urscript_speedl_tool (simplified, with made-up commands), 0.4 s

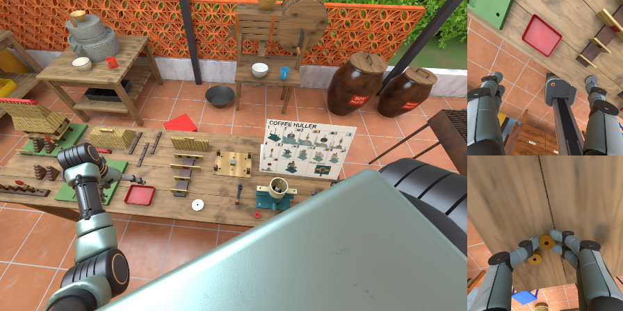R 421 894 270, 0 100 -1, 29 1 96, 14, tips 0 -16 145, 12 15 146, -12 16 147. L -429 669 269, 0 100 0, 90 0 44, 126, tips 0 75 145, 12 -74 147, -12 -74 147. Base. Head -26 57. Camera 1680, 0 84 54, 100 0 0

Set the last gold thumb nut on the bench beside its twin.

right: speedl(in_tool([-0.001, 0.005, 0.023, 0.00, 0.00, 0.00]), a=5)
right: rq_move(255)
right: set_thumb([0.000, -0.019, 0.010])
right: set_index([0.000, 0.016, 0.006])
right: set_middle([0.000, 0.018, 0.007])
left: speedl(in_tool([0.000, 0.000, 0.000, 0.00, 0.00, 0.00]), a=5)
left: rq_move(0)
left: set_thumb([0.000, 0.000, 0.000])
left: set_index([0.000, 0.000, 0.000])
left: set_middle([0.000, 0.000, 0.000])
set_base([0.000, 0.000, 0.000])
set_head([0.00, 0.00])
